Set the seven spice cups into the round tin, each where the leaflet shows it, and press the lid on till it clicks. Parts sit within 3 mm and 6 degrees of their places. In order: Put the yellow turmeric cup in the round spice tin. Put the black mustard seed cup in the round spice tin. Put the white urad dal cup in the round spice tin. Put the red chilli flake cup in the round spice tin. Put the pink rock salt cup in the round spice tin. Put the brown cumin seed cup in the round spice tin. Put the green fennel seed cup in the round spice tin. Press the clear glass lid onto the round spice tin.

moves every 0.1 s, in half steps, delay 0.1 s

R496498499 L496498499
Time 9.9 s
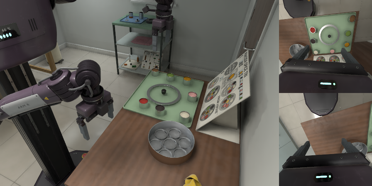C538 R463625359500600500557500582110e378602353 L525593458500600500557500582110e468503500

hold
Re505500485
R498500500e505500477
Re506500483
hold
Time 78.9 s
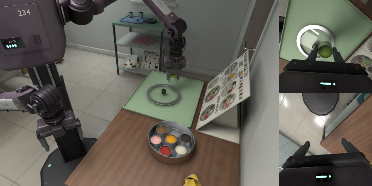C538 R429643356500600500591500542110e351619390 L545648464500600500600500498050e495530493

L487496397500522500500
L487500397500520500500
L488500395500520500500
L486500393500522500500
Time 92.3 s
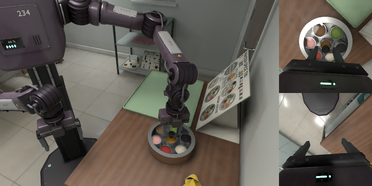C538 R429643356500600500591500542110e350620390 L531651375500600500599500513050e513560444

L474410507e508452512
L463418511e505454513
L455432517e505454515
L457450517e503456517
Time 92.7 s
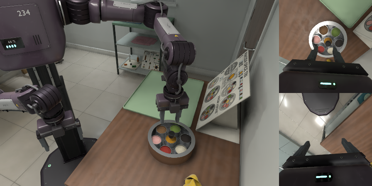C538 R428643356500600500591500542110e350619390 L526633377500600500599500513050e514550449

Re504502499 L464464517e499468512
L472478515e500480510
L479488510e499488506
L489494506
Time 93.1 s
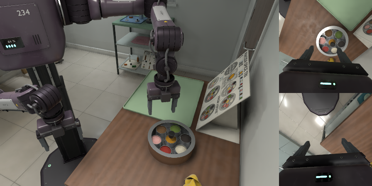C538 R428643356500600500591500542110e350619390 L519627380500600500599500513080e514544452

L495496503
hold
hold
hold
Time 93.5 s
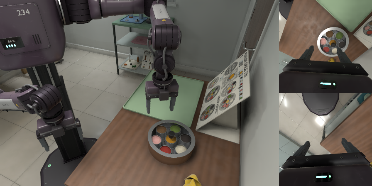C538 R429643356500600500591500542110e350619390 L518626380500600500599500513080e514544452

hold
hold
hold
hold
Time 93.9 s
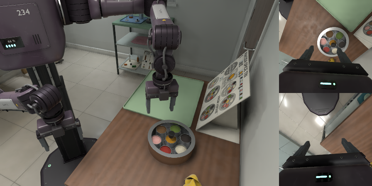C538 R428643356500600500591500542110e350619390 L518626381500600500599500513080e514544452

hold
hold
hold
hold
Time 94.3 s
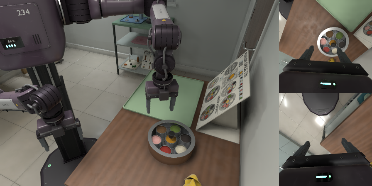C538 R428643356500600500591500542110e350619390 L518626380500600500599500513080e514544452

done
